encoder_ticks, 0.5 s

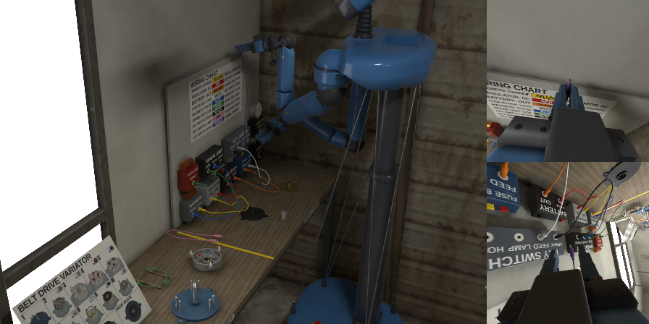R joints 1 -7 123 45 -75 133, 497 -68 260, 54 68 -50, -78 62 0, 40. L joints -38 53 127 -38 -104 0, 571 1 704, 97 0 -24, 0 -100 0, 11. Torso joints 788. Base. Camera -502 2209 1256, 39 -82 -41, -90 -43 1
2055,1973,3443,2559,1192,3557,40,1615,2647,3496,1614,867,2052,11,788,0,0,2048

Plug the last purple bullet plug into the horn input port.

2024,1991,3422,2543,1218,3573,32,1615,2647,3496,1614,867,2052,0,788,0,0,2048
